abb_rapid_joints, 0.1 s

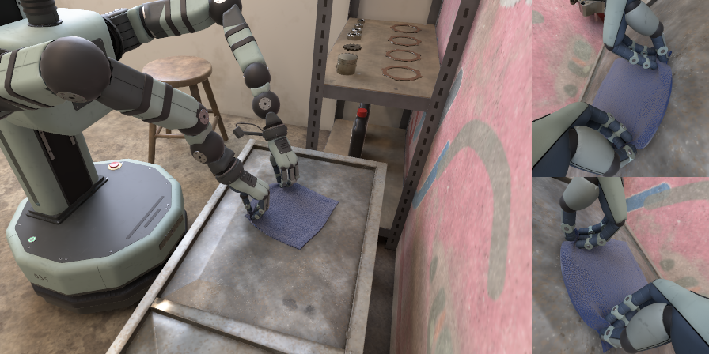R joints 113 9 43 97 36 19 -14, 555 -52 15, 0 0 -100, 99 16 0, 3, tips 13 26 105, 18 42 105, 3 42 106, -11 39 103. L joints 107 21 45 87 18 0 -61, 581 71 12, 1 1 -100, -75 66 0, 4, tips 14 -33 102, 18 -49 104, 4 -50 104, -10 -48 102. Torso joints 294. Camera 774 -632 600, -25 75 -62, 95 32 0
T_ROB_R: MoveAbsJ [112.5,8.9,42.8,96.7,36.0,18.6,-14.1], vmax, fine, tool0;
T_ROB_R: g_MoveTo 3.3;
T_ROB_R: Set_thumb [12.9,25.7,105.4];
T_ROB_R: Set_index [18.0,41.6,105.1];
T_ROB_R: Set_middle [3.3,41.6,106.0];
T_ROB_R: Set_ring [-10.6,39.0,102.8];
T_ROB_L: MoveAbsJ [106.8,21.2,44.7,87.0,18.4,0.1,-61.1], vmax, fine, tool0;
T_ROB_L: g_MoveTo 3.6;
T_ROB_L: Set_thumb [13.6,-33.2,102.1];
T_ROB_L: Set_index [17.6,-48.5,103.6];
T_ROB_L: Set_middle [3.6,-50.2,103.8];
T_ROB_L: Set_ring [-10.3,-48.4,101.9];
Set_torso [293.8];

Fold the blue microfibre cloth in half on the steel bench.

T_ROB_R: MoveAbsJ [113.0,8.9,42.9,97.1,36.4,18.2,-14.0], vmax, fine, tool0;
T_ROB_R: g_MoveTo 0.0;
T_ROB_R: Set_thumb [13.4,38.3,102.4];
T_ROB_R: Set_index [17.0,38.8,104.1];
T_ROB_R: Set_middle [3.3,40.7,104.5];
T_ROB_R: Set_ring [-10.5,38.3,102.6];
T_ROB_L: MoveAbsJ [107.4,21.3,44.7,87.4,18.8,-0.2,-60.8], vmax, fine, tool0;
T_ROB_L: g_MoveTo 0.5;
T_ROB_L: Set_thumb [13.6,-37.0,101.0];
T_ROB_L: Set_index [17.6,-47.1,103.6];
T_ROB_L: Set_middle [3.6,-49.2,103.7];
T_ROB_L: Set_ring [-10.3,-47.6,102.0];
